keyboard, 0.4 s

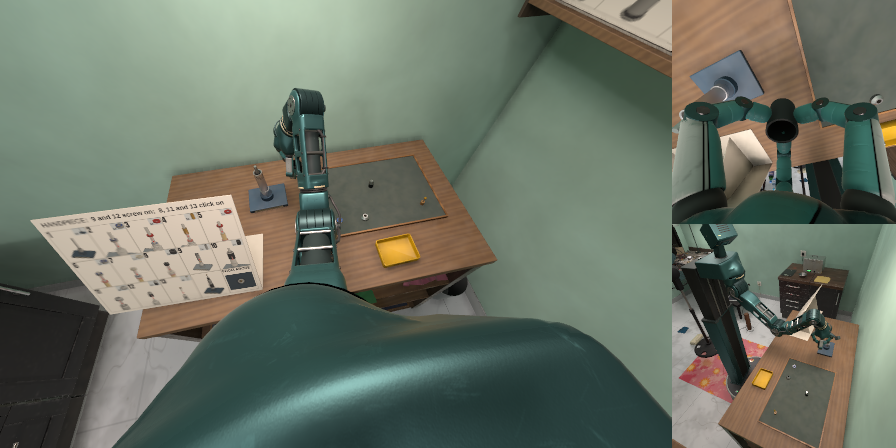R -120 514 510, 0 100 0, 78 0 -62, 28, tips 0 -24 135, 18 10 136, -19 11 135. Base. Camera 1493, 0 86 52, 100 0 0

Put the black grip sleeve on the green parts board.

> d83 f45 s3 x15
